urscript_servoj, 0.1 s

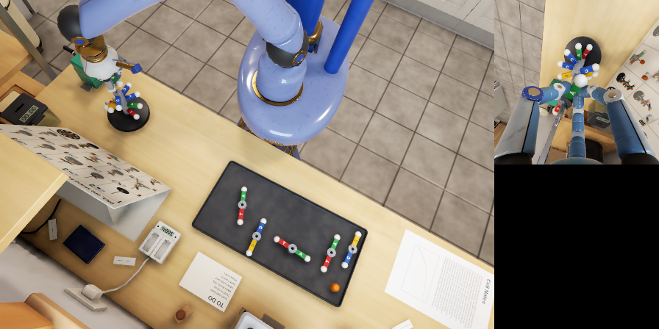R joints 39 28 -29 99 0 53 -40, 242 -445 225, -18 -16 -97, 90 -42 -10, 8, tips 0 -18 146, 6 6 143, -5 6 144. Torso joints 550. Base. Camera 677 28 961, -38 -5 -92, -28 96 6
servoj([0.6763, 0.4812, -0.5027, 1.7276, -0.0045, 0.9168, -0.6991])
rq_move(241)
set_thumb([0.000, -0.018, 0.146])
set_index([0.006, 0.006, 0.143])
set_middle([-0.005, 0.006, 0.144])
set_torso([0.550])
set_base([0.000, 0.000, 0.0000])

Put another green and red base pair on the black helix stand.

servoj([0.6914, 0.5391, -0.4839, 1.7714, 0.0177, 0.8164, -0.6987])
rq_move(255)
set_thumb([0.000, -0.003, 0.139])
set_index([-0.005, -0.003, 0.135])
set_middle([0.006, -0.003, 0.135])
